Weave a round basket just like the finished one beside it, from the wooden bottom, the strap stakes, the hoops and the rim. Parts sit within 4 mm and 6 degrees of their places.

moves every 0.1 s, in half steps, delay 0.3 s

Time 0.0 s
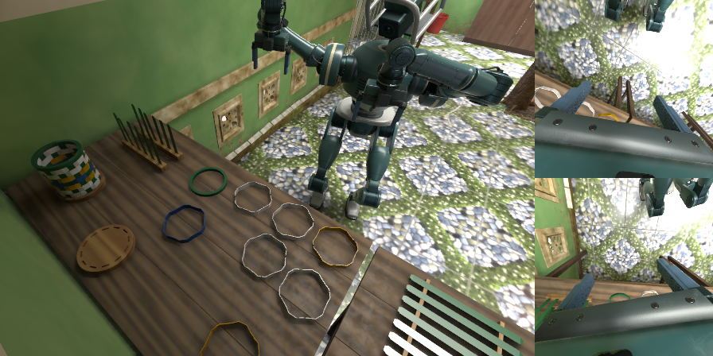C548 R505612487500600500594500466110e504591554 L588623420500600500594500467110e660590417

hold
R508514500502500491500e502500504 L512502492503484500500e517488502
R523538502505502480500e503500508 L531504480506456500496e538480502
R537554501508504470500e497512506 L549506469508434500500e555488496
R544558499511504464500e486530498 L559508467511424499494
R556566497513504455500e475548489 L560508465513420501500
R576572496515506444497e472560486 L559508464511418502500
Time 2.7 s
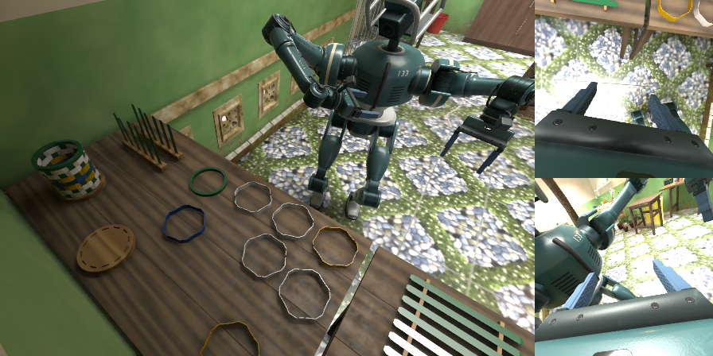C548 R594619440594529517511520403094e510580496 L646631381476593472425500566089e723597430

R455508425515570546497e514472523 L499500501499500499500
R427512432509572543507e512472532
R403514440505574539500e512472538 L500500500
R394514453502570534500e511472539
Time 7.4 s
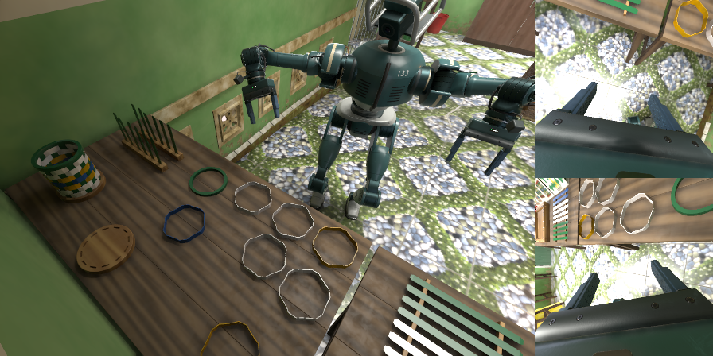C548 R502636439523576440416547527090e493622543 L648631379479592467417500556089e725597431

R541500469509486516500e497488438
R535496473510488519500e498480445 Le500500500
R534494477510488519500e503472446
R529490480508490521500e503470457
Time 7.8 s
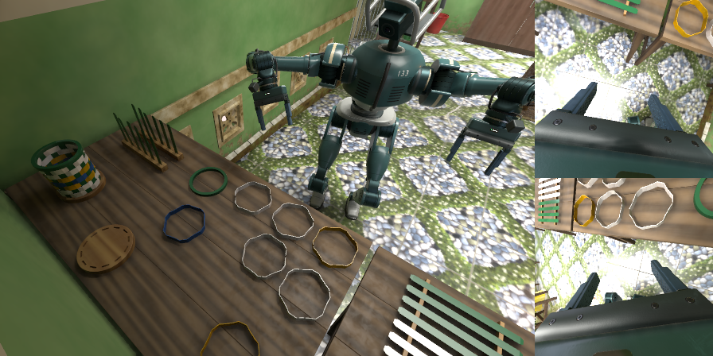C548 R512637432522583449409536519090e491622529 L648631379479592467417500556089e725597431

R523488483507492519500e505470461
R518488486507494519500e506472463
R513488488505496518500e508470467
R511488491504496517500e507472477
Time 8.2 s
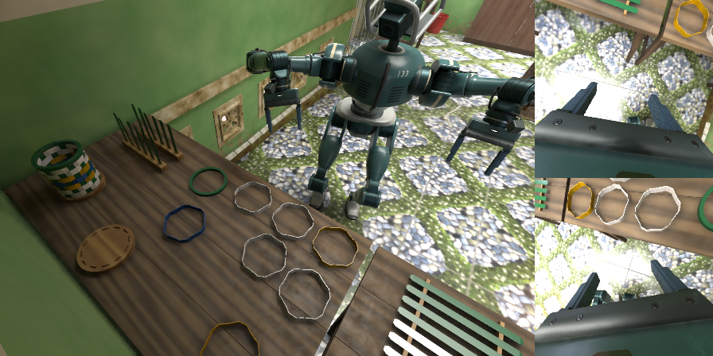C548 R519636427513589456403521513090e491617518 L648631379479592467417500556089e725597431

R508488494502498515500e507476480
R507490495504498514500e506480484
R504492496502498510500e505484488
R501494496502500507500
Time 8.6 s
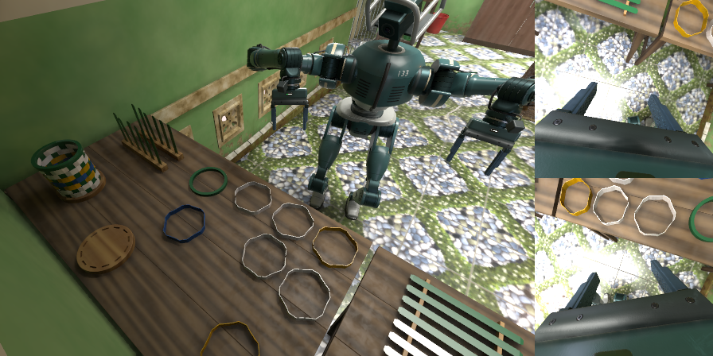C548 R522633424503591460401508510090e493611512 L648631379479592467417500556089e725597431

R501496499502500504500
hold
hold
hold
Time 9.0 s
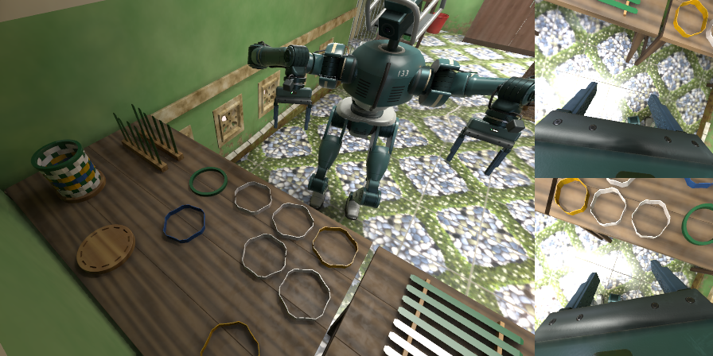C548 R522632424496592461401500510090e494607509 L648631379479592467417500556089e725597431

R500498500 L500498500
R500486500e500486503 L500486500e500486500
R500470500e500468503 L500470500e500468500
R500456500e500456500 L500456500e500456500
R500446500e501452499 L500446500e497452500
R500452500e501456499 L500450500e497456500
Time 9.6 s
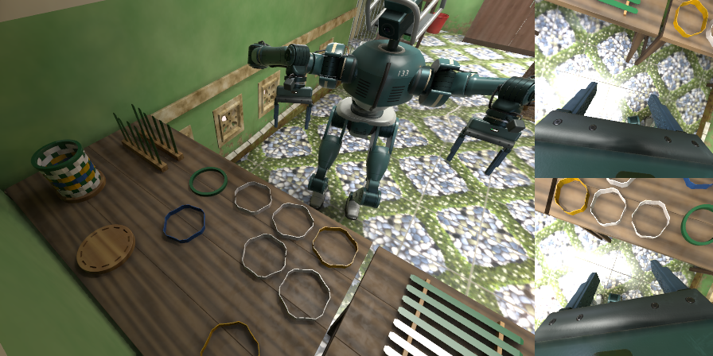C548 R522630424496592461400500510090e494606508 L648630379479592467417500556089e725596431

R500460500e500462500 L500460500e500462500
R500462500e500462500 L500462500e500462500
R500462500e499462501 L500464500e500462500
R500460500e500462500 L500460500e500460500
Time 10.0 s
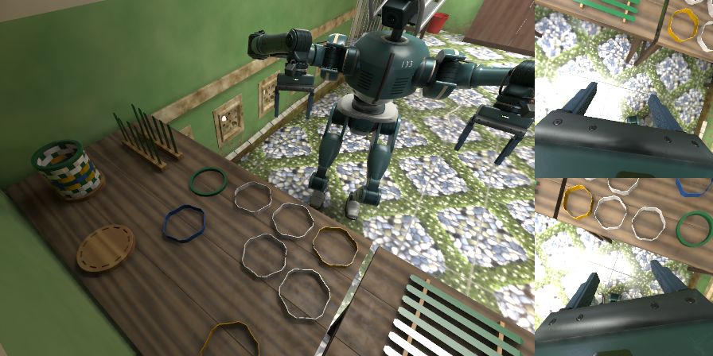C548 R522620424496592461400500510090e494596508 L648620379479592467417500556089e725586431

R500460500e500462500 L500462500e500460500
R500470500e499464501 L500470500e501462499
R500486500e499476504 L500486500e503476500
hold
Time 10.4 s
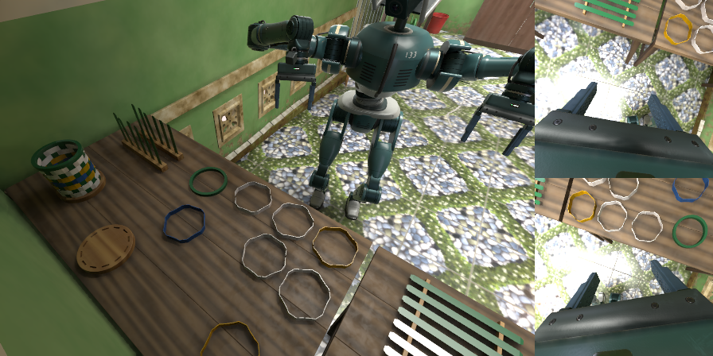C548 R522612424496592461400500510090e494588508 L648611379479592467417500556089e725578431

hold
hold
hold
hold
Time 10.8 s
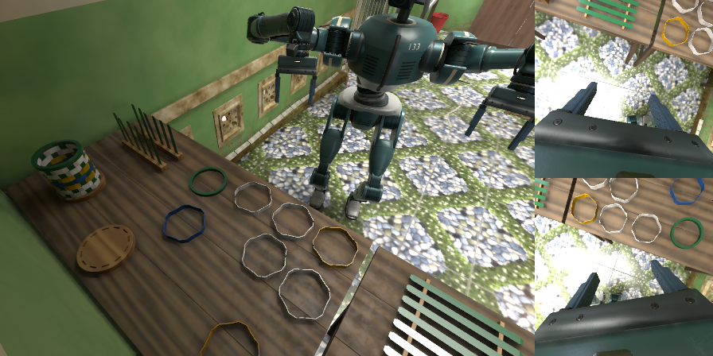C548 R522608424496592461400500510090e494583508 L648608379479592467417500556089e725573431

B505500498
B515500495
B527500491
R498504496500500500500 B539501487
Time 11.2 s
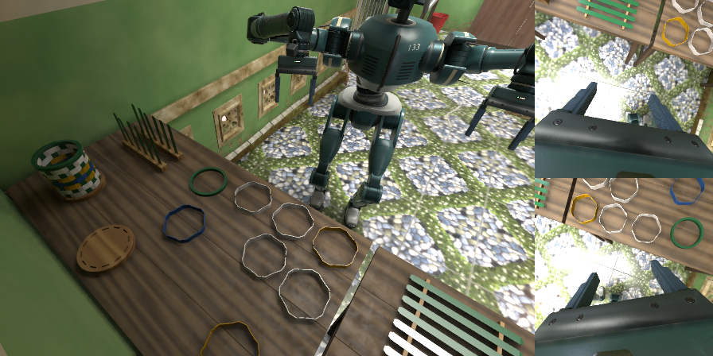C548 R522608424496592461400500510090e494583508 L648607379479592467417500556089e725573432

B548501483
B556501480
B562500478
B566500477
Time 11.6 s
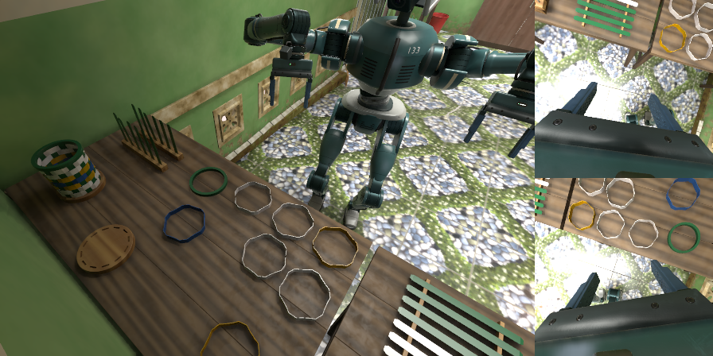C548 R517608417495592461401500512090e490583502 L642607369478592468418500558089e720573419

B567500477
B567500477
B564500477
B559500479
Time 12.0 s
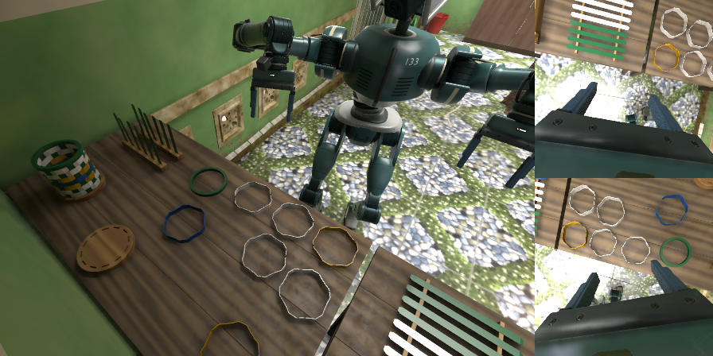C548 R502608400493592461402500518090e481583487 L624607344476592469422500563089e705573390

B552500482
B543500485
B533501488
L501498503 B521501492
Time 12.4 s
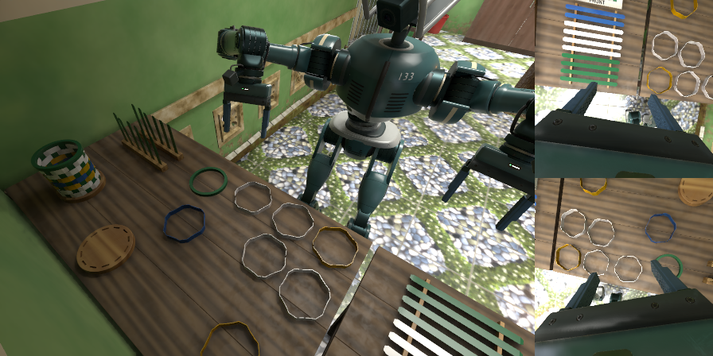C548 R485608382490592462403500525090e470583471 L602608319474592471426500568089e686573359

B510500497
hold
B500500500
R500498500 B501500499
